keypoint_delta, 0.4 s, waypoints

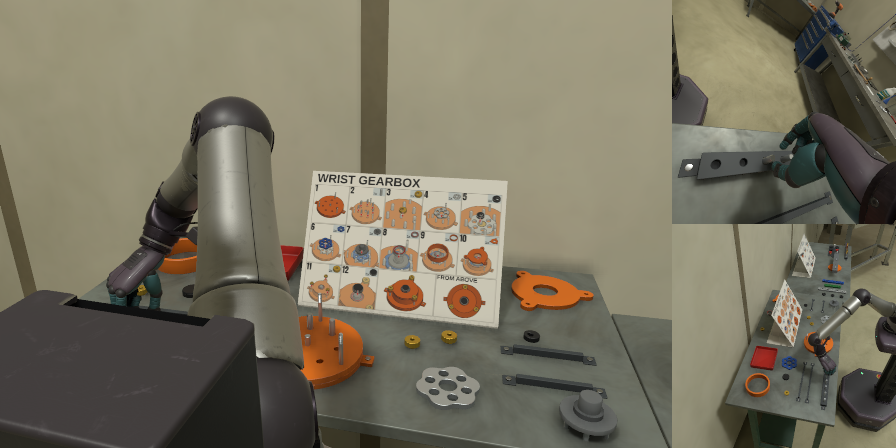R -361 509 824, 0 100 0, -70 0 -71, 11, tips 15 28 124, 15 65 125, 6 44 74, -10 40 66, -22 39 59. Base. Camera 586, -1 36 93, 100 1 0

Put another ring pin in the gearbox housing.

R502531500497500497503500503t499500500i500500500m500500500r500500500l500501500
